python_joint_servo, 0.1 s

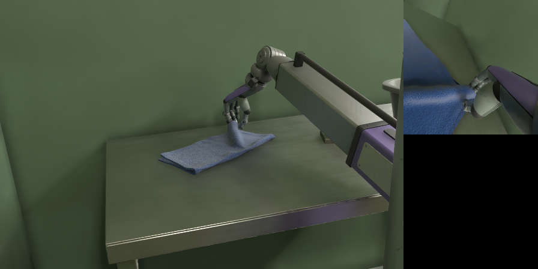R joints -52 108 296 22 -78 -34, 489 696 31, -3 0 -100, 3 100 0, 22, tips 15 30 121, 21 67 123, 4 66 123, -13 65 119, -28 67 108. Torso joints 398. Camera -543 153 388, 80 52 -31, 53 -85 -6
arm.servo_j([-0.907, 1.878, 0.296, 0.390, -1.361, -0.601])
arm.gripper.move(0.022)
arm.move_thumb(0.015, 0.030, 0.121)
arm.move_index(0.021, 0.067, 0.123)
arm.move_middle(0.004, 0.066, 0.123)
arm.move_ring(-0.013, 0.065, 0.119)
arm.move_little(-0.028, 0.067, 0.108)
torso.move(0.398)

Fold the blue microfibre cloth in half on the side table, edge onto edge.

arm.gripper.move(0.021)
arm.move_thumb(0.015, 0.029, 0.122)
arm.move_ring(-0.012, 0.065, 0.119)
arm.move_little(-0.027, 0.067, 0.108)
